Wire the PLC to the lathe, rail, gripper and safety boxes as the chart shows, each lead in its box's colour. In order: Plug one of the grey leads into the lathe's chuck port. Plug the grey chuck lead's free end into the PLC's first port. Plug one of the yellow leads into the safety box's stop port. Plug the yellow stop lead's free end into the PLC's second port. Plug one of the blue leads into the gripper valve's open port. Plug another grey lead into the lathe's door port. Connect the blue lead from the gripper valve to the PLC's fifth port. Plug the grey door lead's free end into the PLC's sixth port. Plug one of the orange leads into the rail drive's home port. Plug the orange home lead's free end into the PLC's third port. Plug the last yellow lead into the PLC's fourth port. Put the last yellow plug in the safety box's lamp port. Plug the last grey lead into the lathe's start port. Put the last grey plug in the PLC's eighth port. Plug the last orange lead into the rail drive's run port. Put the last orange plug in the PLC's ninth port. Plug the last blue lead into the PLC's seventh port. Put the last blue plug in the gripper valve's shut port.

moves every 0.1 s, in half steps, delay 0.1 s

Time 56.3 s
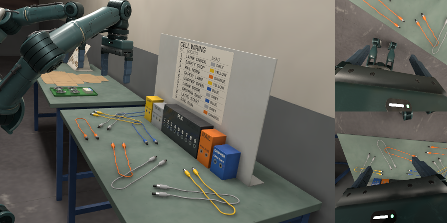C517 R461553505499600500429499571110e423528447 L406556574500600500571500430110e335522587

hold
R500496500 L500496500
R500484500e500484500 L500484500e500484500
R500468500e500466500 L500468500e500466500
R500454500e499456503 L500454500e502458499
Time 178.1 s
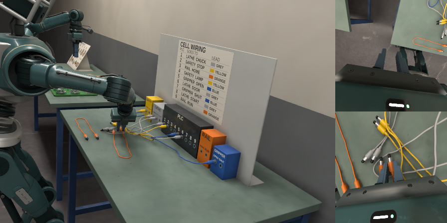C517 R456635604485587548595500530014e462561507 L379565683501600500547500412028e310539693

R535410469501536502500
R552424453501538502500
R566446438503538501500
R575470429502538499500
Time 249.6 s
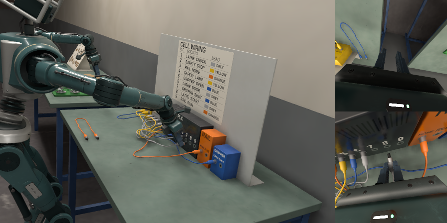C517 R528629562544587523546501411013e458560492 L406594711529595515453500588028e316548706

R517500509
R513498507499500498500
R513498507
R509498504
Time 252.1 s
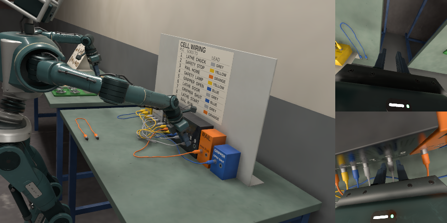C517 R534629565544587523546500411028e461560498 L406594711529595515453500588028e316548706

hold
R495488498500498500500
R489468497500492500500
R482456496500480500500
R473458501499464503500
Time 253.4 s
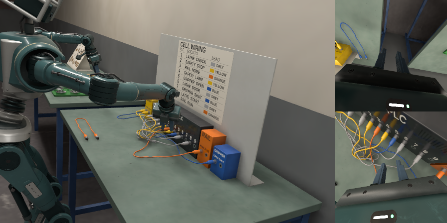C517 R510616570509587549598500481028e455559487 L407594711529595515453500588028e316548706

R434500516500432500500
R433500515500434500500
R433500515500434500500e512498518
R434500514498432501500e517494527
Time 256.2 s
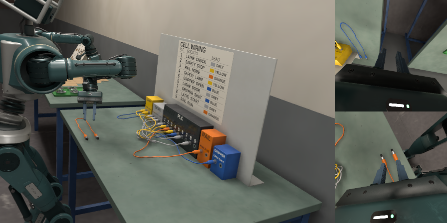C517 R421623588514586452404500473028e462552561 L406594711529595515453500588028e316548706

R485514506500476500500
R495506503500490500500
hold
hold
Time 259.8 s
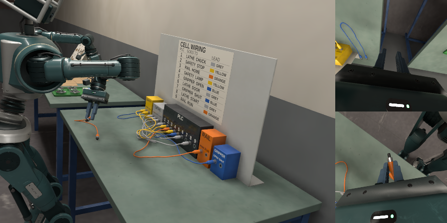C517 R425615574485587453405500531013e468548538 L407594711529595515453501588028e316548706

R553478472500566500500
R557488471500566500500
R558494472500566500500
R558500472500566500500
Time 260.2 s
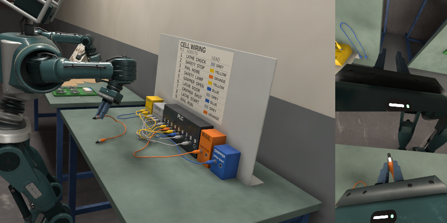C517 R438611568463587467433499574013e466547515 L407594711529595515453501588028e316548706

R559502474500566500500e475504427
R560502476500566500500
R562502475499566498500
R563502474499566498500
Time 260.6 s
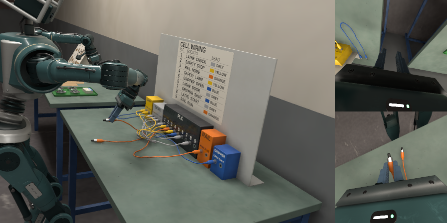C517 R451611563451587490478499598013e461548498 L407594711529595515453501588028e316548706

R564502476500566500500
R565502477500566500500
R565502477500566500500
R566502475500566500500e472504463
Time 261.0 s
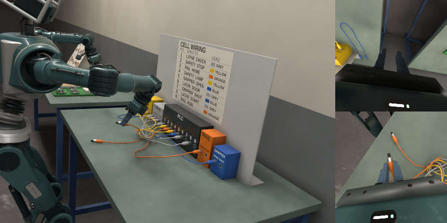C517 R466612557452587515530500596013e454551486 L407594711529595515453500588028e316548706

R568502474500566500500e472500465
R570502474499568498500
R570502474499568498500
R571502472502566499500
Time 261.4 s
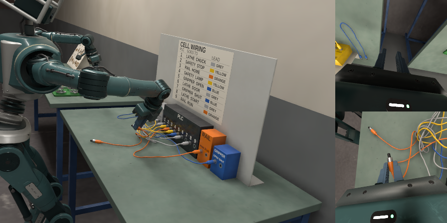C517 R481612551466587536573501568013e449552479 L407594711529595515453500588028e316548706

R571502472502566499500
R573502471500568500500
R573502471499568498500
R574502468499566498500
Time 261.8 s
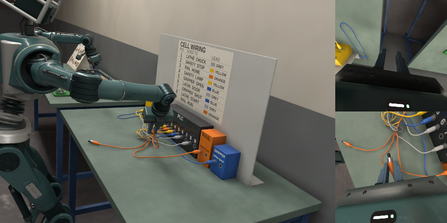C517 R497613545488586549597500523013e444554474 L407594711529595515453500588028e316548706

R574504468500566500500
R572508469500566500500e497496499
R575510470500568500500e505492504
R574514472499568498500
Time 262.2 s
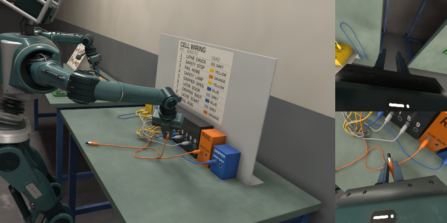C517 R514614538513587548596501472013e442554473 L407594711529595515453500588028e316548706

R573522475497568499500
R571528479500566500500
R563532485500562500500
R554536490499556498500
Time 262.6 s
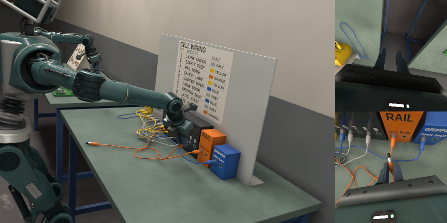C517 R530619533535587535570501428013e446554476 L407594711529595515453500588028e316548706

R540532498499542498500
R531530503500528500500
R524530507498514501500
R519530510
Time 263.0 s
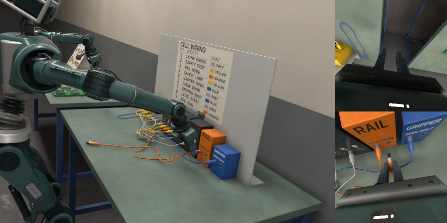C517 R538626532544587524547501412013e452554483 L407594711529595515453500588028e316548706

R510520506
hold
R500500500
R500500500
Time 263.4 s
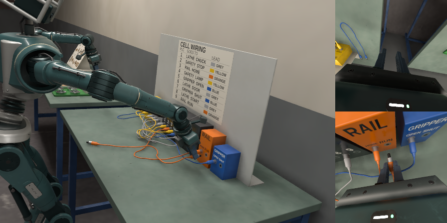C517 R540630533544587523547500412013e455555486 L407594711529595515453500588028e316548706

hold
hold
R514498504500502500500
R526498510502504499500
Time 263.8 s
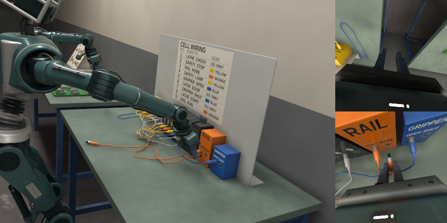C517 R541630533544587523547500412013e455555486 L407594711529595515453500588028e316548706

R525500511e514496524
R516500507
R513498507499500498500
R513500507
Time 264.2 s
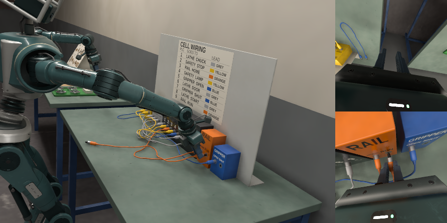C517 R546629535545587523545500411013e458555491 L407594711529595515453500588028e316547706

hold
hold
hold
R509502504
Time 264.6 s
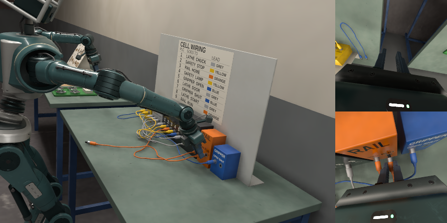C517 R547629536545587523545500411013e459555493 L406594711529595515453500588028e316547706

R516502507
R519502510
R519502510
hold
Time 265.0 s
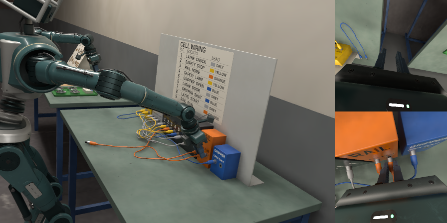C517 R548629537544587522545500411013e460556495 L406594711529595515453500588028e316547706

hold
hold
R504502503
R497502499
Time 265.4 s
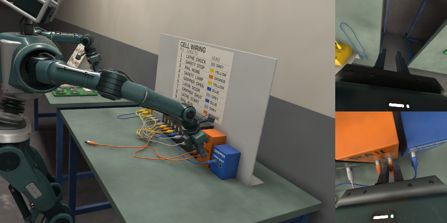C517 R549629537544587522545500411013e460556495 L406594711529595515453500588028e316547706

hold
R497500499
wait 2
R497500499501500502515
hold
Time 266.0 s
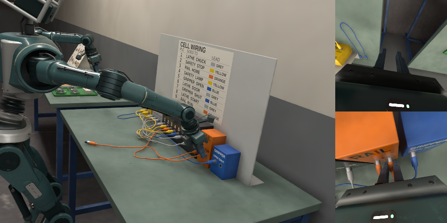C517 R549629537545586523545500411013e460556494 L407594711529595515453500588028e316547706

hold
hold
hold
hold
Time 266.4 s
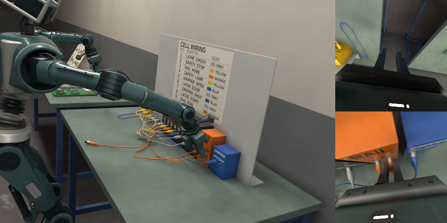C517 R549629537545586523545500411015e460556494 L407594711529595515453500588028e316547706

hold
hold
R496488497500498500500
R488464495500494500500
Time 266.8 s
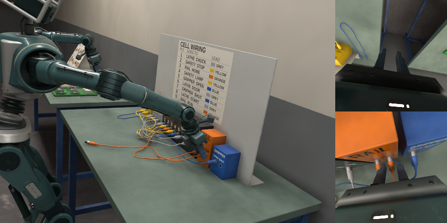C517 R548629537545587523545501411028e459556494 L407594711529595515453500588028e316547706

R476450498500482500500
R461452504500468500500
R441462513500454500500
R419474523500444500500
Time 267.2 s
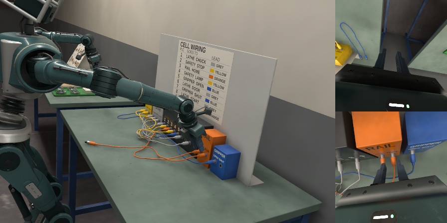C517 R543620537541586529557500418028e455553487 L407594711529595515453500588028e316547706

R406486529500438500500
R401496532500436500500
R401500532501436502500
R400500531499436503500
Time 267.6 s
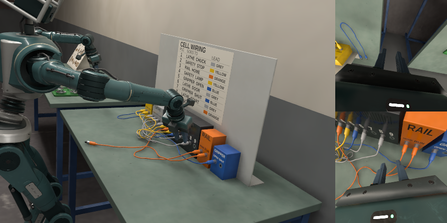C517 R523616542525586544587499451028e448554478 L406594711529595515453500588028e316547706

R397502530498436501500
R397502530501436502500
R399502529501436502500
R398502527501436502500
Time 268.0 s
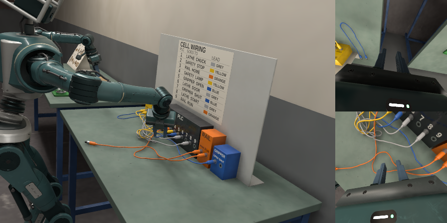C517 R501616549502587550600499497028e443555473 L406594711529595515453500588028e316547706

R398502527499436503500
R402502525498438501500e506492506 Le502500499
R401502523500438500500
R401502523501438502500
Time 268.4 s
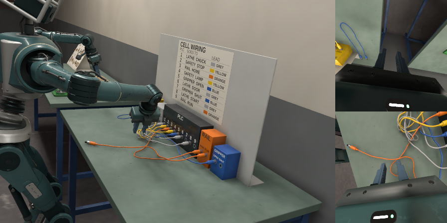C517 R479616555478587545590500544028e443555473 L407594711529595515453500588028e316547706

R402508521499436503500
R406514520498438501500
R411524517500440500500
R421532514500444500500
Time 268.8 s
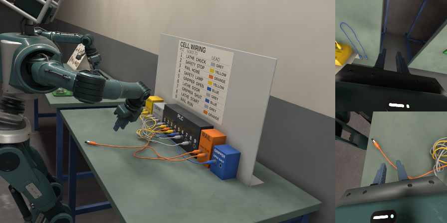C517 R457618559460587529559500581028e447555477 L407594711529595515453500588028e316547706

R437534510498452501500e532502537
R457532508499464503500e527500535 Le498504501
R475522505501478502500
R489508501
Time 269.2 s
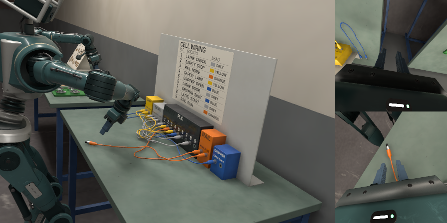C517 R442625562452587512525500597028e453555485 L407594711529595515453500588028e316547706

R497502499500498500500
R500500500
hold
hold
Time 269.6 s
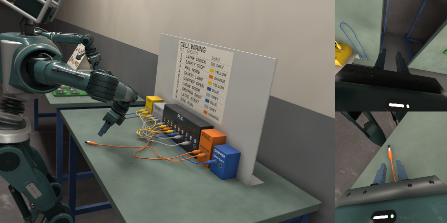C517 R441626562451586510521500598028e454555486 L407594711529595515453500588028e316548706

hold
R483512503
R469526506500502500500
R463534507
R464536506500502500500
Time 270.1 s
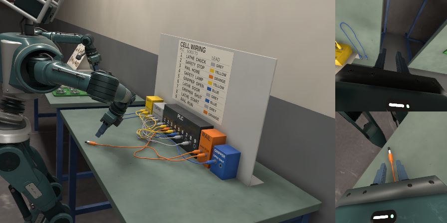C517 R437629563451586511522500598028e455556486 L407594711529595515453500588028e316548706

R471538505
R480540505
R489532501
R496522500
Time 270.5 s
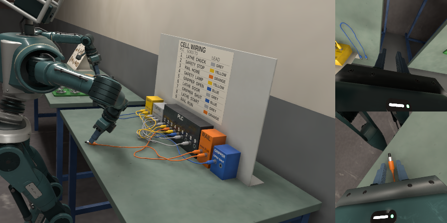C517 R431637564451586511522500597028e456560489 L407594711529595515453500588028e316548706

hold
hold
hold
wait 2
R500502500499500498472
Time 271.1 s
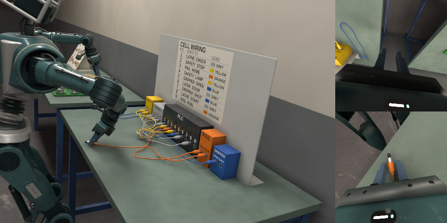C517 R430640564451586511522500597028e456561489 L406594711529595515453500588028e316548706

hold
R500502500500500500500
hold
hold
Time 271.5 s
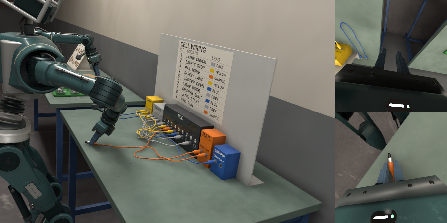C517 R430640564451587511522500597014e456561489 L406594711529595515453500588028e316548706

hold
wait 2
R499482498500504500500
R500458500500508500500
R502440503500522500500e482476471
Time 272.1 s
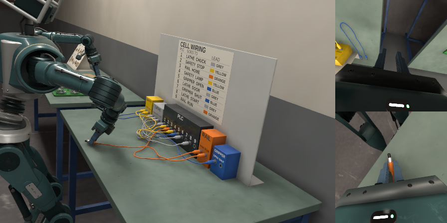C517 R430637564452587512525500597013e456560488 L407594711529595515453500588028e316548706

R507434505500538500500e469476458
R523426501500550500500e453480444
R542420497501558502500
R565430493501562502500
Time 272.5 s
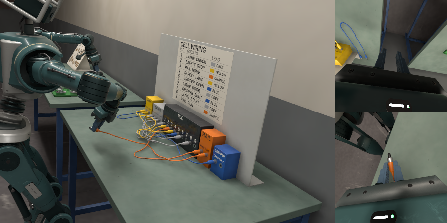C517 R434622564458587527554500584013e449556479 L407594711529595515453500588028e316548706

R584448490500564500500
R598470487500564500500
R602486486500564500500
R606496484500564500500
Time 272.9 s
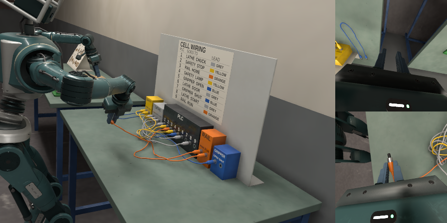C517 R451612562473587542584500555013e439555469 L406594711529595515453500588028e316548706

R607502482500564500500
R607504482501564497500
R606504480501564497500
R607504479499564498500
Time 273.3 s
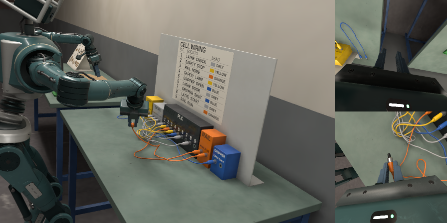C517 R477612558499587550600500502013e436556468 L407594711529595515453500588028e316548706

R607504479499564498500
R607508479499564498500
R606512480499564498500e531488526 Le502500499
R604520485499564498500e541486537
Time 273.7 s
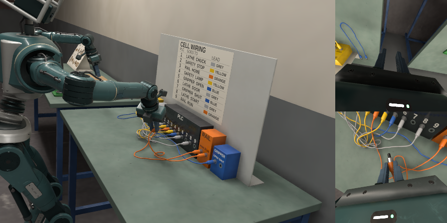C517 R501614553522587545589501455013e440556470 L406594711529595515453500588028e316548706

R602528489499564498500e545492544
R586538493499558498500e544498546
R572542498499550498500e544500551
R553540505499538498500e538500548
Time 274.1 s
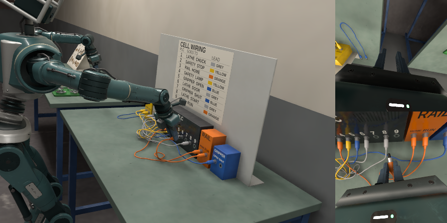C517 R521620551540587530560500420013e449554479 L407594711529595515453500588028e316548706

R536536507499524498500
R526532510
R519530510500502500500
R510520506
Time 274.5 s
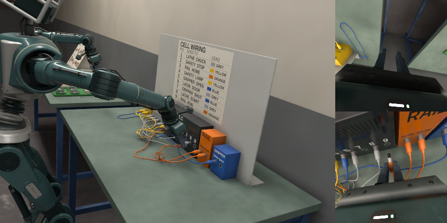C517 R529628553544587523547500412014e456554488 L406594711529595515453500588028e316548706

hold
hold
hold
hold
R513498507500502500500
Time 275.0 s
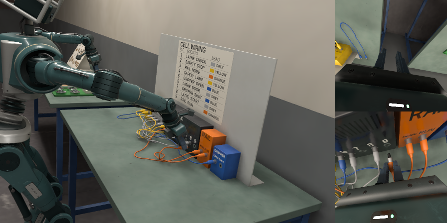C517 R530630553544587523547500412014e457555490 L407594711529595515453500588028e316548706

R523496512
R520498512
R517500509
R516498507
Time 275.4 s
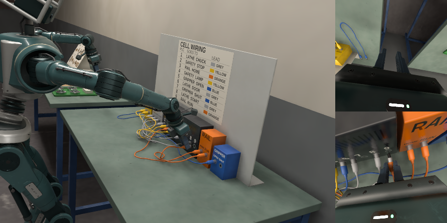C517 R534629555544587523546500411013e459555493 L407594711529595515453500588028e316548706

R513498507
R506500503
hold
hold
R510498506
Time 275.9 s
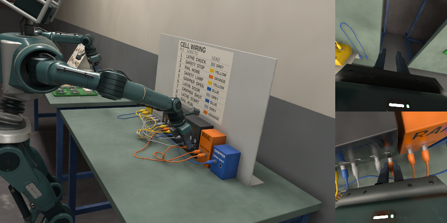C517 R536629556544587522546500411013e460556495 L406594711529595515453500588028e316548706

R517498509
R518500511
R518500511
R517500509
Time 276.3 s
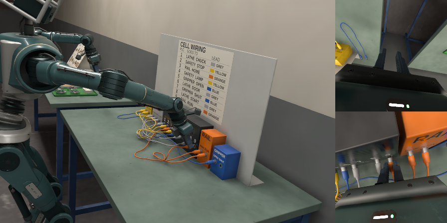C517 R537629557543588522546500411013e461556497 L406594711529595515453500588028e316548706

hold
hold
R504500503
R498500501
